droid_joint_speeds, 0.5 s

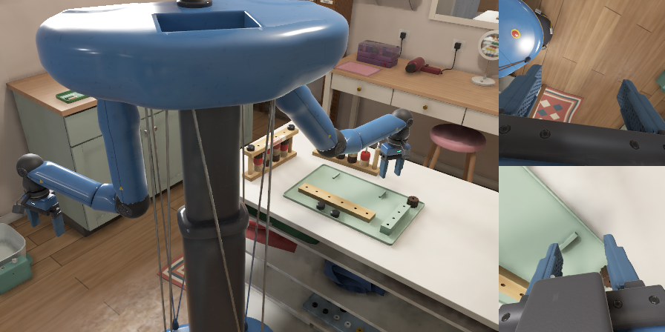R joints 74 32 67 0 -99 -77, 226 -739 886, 0 0 -100, 4 -100 0, 54. L joints 62 -9 118 0 -109 -102, 220 472 864, 0 0 -100, 64 77 0, 94. Torso joints 721. Base. Camera -1007 152 1768, 82 -23 -52, -26 -97 2

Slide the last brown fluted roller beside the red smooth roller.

[0.26, 0.09, -0.27, 0.00, 0.18, 0.39, 0.43, 0.00, 0.00, 0.00, 0.00, 0.00, 0.00, 0.00, 0.000, 0.000, 0.000, 0.000]
